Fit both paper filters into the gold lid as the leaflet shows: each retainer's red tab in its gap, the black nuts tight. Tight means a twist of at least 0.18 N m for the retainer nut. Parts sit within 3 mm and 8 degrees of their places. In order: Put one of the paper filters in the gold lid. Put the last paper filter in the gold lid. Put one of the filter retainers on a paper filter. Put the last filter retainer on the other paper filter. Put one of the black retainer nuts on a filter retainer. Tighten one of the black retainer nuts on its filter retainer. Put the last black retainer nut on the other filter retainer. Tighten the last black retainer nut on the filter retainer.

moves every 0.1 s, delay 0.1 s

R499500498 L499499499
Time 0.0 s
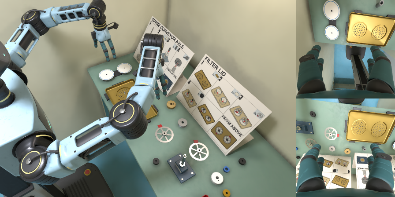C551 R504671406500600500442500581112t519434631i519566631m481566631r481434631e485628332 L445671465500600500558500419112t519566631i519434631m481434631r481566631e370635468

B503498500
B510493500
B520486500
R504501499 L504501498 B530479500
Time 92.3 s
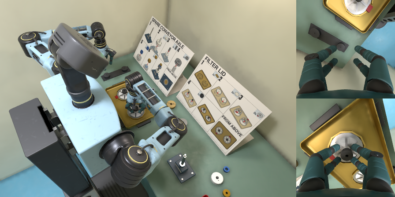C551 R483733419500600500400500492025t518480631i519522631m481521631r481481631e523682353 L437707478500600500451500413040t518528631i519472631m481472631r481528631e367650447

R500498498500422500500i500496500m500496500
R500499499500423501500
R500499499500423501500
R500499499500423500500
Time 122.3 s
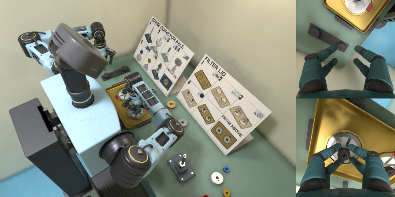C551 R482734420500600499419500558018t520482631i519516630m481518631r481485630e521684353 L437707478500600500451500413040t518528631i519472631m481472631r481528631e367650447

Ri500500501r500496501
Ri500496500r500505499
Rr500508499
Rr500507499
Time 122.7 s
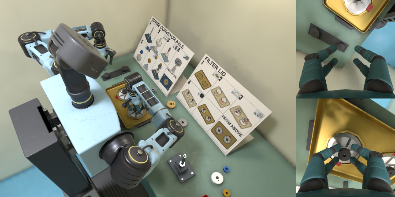C551 R483734419500600500419500559022t518482631i519520631m481519631r481477632e521684353 L437707478500600500451500413040t518528631i519472631m481472631r481528631e367650447

hold
Ri500499500
hold
R500500498501500500500
R501500498501497499500
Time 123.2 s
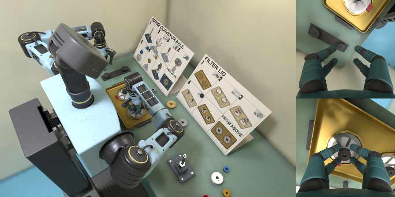C551 R483734419500600500419500559020t518482631i519518631m481518631r481482631e521684353 L437707478500600500451500413040t518528631i519472631m481472631r481528631e367650447

R501500497501481499500
R501499496501461500500
R501499497500446500500
R500499498500439500500
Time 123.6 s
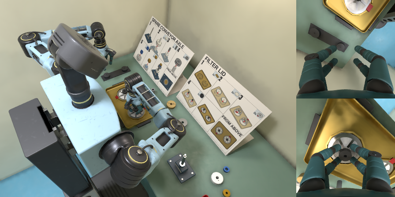C551 R483734419500600501407500536020t518482631i519518631m481518631r481482631e522683353 L437707478500600500451500413040t518528631i519472631m481472631r481528631e367650447

R500499499500438500500
R500499499500438500500
R500498498500438500500
R500499498500441500500
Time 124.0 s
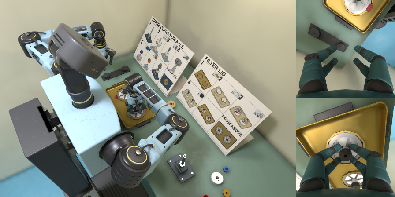C551 R483734419500600501406500466020t518482631i519518631m481518631r481482631e525679354 L437707478500600500451500413040t518528631i519472631m481472631r481528631e367650447

R500499498500457500500
hold
hold
hold
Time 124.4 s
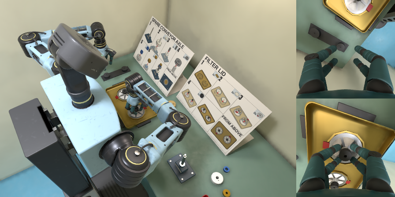C551 R483734419500600500431500428020t518482631i519518631m481518631r481482631e527675355 L437707478500600500451500413040t518528631i519472631m481472631r481528631e367650447

hold
R500498499500500500500t500505500i500495500m500495500r500505500
R500497499
Rt500505500i500495500m500495500r500505500
Rt500505500i500495500m500495500r500505500
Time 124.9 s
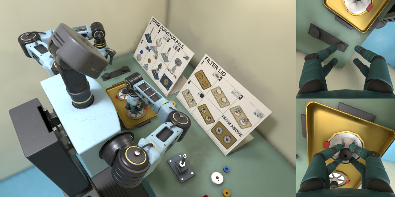C551 R483733419500600500431500427012t518486631i519515631m481515631r481486631e527675355 L437707478500600500451500413040t518528631i519472631m481472631r481528631e367650447

Rt500505500i500495500m500495500r500505500
Rt500506500i500495500m500495500r500506500
Rt500506500i500499500m500500499r500500499
R500500499500504500500t500503499i500498499m500498499r500503499
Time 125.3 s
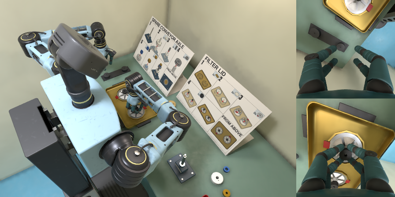C551 R483733419500600500431500428005t518490632i519511632m481512632r481488632e527675355 L437707478500600500451500413040t518528631i519472631m481472631r481528631e367650447

R500500499500523500500t500512494i500481491m500481491r500520491
R500500498500546500500t500521486i500467479m500466479r500534479e494512498
R499500498500563500500
R499499498500569500500t500522486i500468477m500466476r500533476
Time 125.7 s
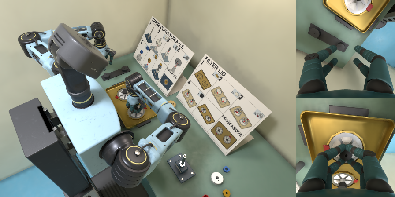C551 R483734419500600500413500451000t519494630i519505629m481508630r481494630e526676355 L437707478500600500451500413040t518528631i519472631m481472631r481528631e367650447

R499499498500565500500t499524484i500468474m500463472r500534473
R500499498500559500500t499525483i500467471m500465470r500533471
R500499498500550500500i500469473r500530473
R500499498500542500500m500462468r500529474
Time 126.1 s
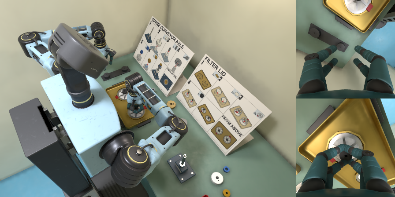C551 R483734419500600500402500521000t519494629i519500627m481507630r481502627e524681353 L437707478500600500451500413040t518528631i519472631m481472631r481528631e367650447

R499499498500533500500m500461468
R499499498500526500500r500528475
R499499499501517500500
Ri500470474
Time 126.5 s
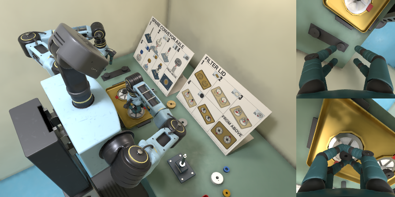C551 R483734419499600500416500555000t519492630i519500627m481509631r481502626e522684353 L437707478500600500451500413040t518528631i519472631m481472631r481528631e367650447

hold
Rm500459466
R499499499500502499500
hold
hold
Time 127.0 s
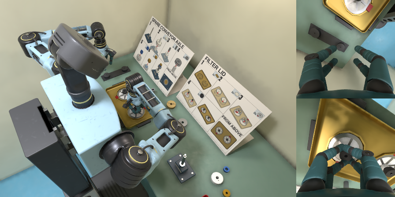C551 R483734419499600500418499558000t519492631i519500627m481510631r481502626e522684352 L437707478500600500451500413040t518528631i519472631m481472631r481528631e367650447

Rt500515492i500483489m500476486r500516489
Rt500498501i500501500m500501500r500501500
Rt500496500i500503500m500502500r500498500
Rt500495500i500505501m500503500r500496501
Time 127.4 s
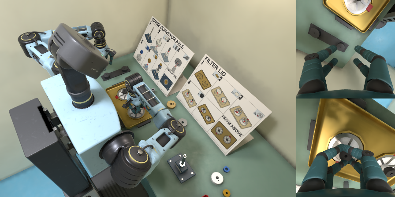C551 R483734419500600500418500558000t519491631i519499627m481511632r481502626e522684353 L437707478500600500451500413040t518528631i519472631m481472631r481528631e367650447

Rt500492499i500515502m500507499r500484502
Rt500485500i500530504m500514499r500468504
Ri500537504r500461504
R500496498i500544505r500455505
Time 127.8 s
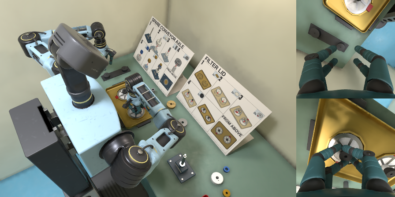C551 R483734419500600500418500557002t519481631i519500624m481519632r481501624e522684353 L437707478500600500451500413040t518528631i519472631m481472631r481528631e367650447

R500489498i500548505r500453504
R502481497i500518502r500482502
R509465494500499500500i500496502r500505502
R520451489500495500500i500486502r500514502
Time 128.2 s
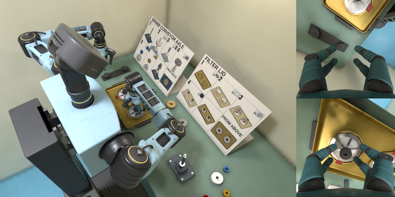C551 R483731419500600500419500559054t519472631i519542630m481528631r481457629e522683353 L437707478500600500451500413040t518528631i519472631m481472631r481528631e367650447

R540445479500489500500i500488501
R558449469500485500500e550467472
R571460462499482499500r500503500e560454459
R573470460499481499500e555454453
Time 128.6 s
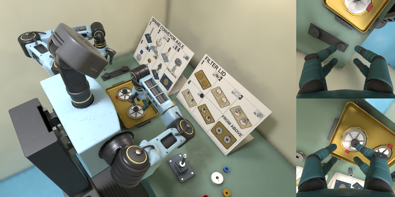C551 R494715413500600501414499551041t519472631i519530632m481528631r481470631e532677348 L437707478500600500451500413040t518528631i519472631m481472631r481528631e367650447

R561479466499484499500e539467458
R544486475499488500500
R524492486499493500500
R511496493
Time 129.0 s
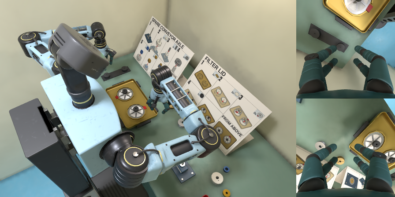C551 R515707402500600502406500534040t519472631i519528631m481528631r481471631e547665334 L438707478500600500451500413040t518528631i519472631m481472631r481528631e367650447

hold
hold
hold
hold
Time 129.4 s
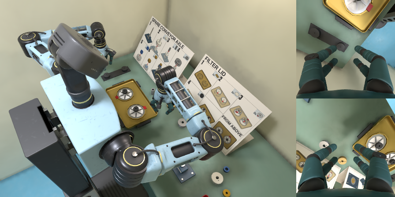C551 R517706401500600501405500531040t519472631i519528631m481528631r481471631e549665332 L437707478500600500451500413040t518528631i519472631m481472631r481528631e367650447

hold
hold
hold
hold
